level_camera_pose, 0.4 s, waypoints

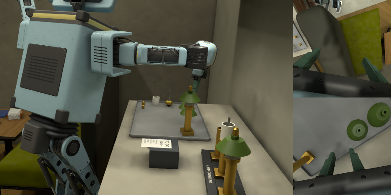R 272 395 1529, -15 99 3, 42 4 91, 36. L -375 170 1794, 0 100 0, -84 0 54, 110. Base. Camera 1382, 1 28 96, 100 -4 0
R568599632485599503542504591036 L406543699500600500416500554110 B500500500

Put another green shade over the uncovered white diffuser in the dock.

R561610650489599501515501599037 L406542699500600500416500554110
